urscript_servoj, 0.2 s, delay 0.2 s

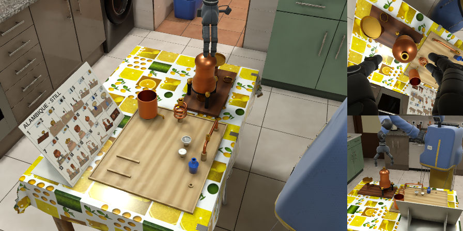R joints 134 31 -126 104 -71 33 18, 756 -196 317, 0 0 -100, -74 67 0, 117, tips 0 -70 177, 15 69 178, -15 69 178. Torso joints 580. Base. Camera -27 792 1046, 52 -53 -67, -71 -71 0
servoj([2.3339, 0.5420, -2.2024, 1.8119, -1.2327, 0.5675, 0.3216])
rq_move(60)
set_thumb([0.000, -0.070, 0.177])
set_index([0.015, 0.069, 0.178])
set_middle([-0.015, 0.069, 0.178])
set_torso([0.580])
set_base([0.000, 0.000, 0.0000])

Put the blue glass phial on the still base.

servoj([2.3322, 0.5378, -2.1884, 1.8300, -1.2324, 0.5641, 0.3473])
rq_move(99)
set_thumb([0.000, -0.057, 0.177])
set_index([0.015, 0.057, 0.178])
set_middle([-0.015, 0.058, 0.178])
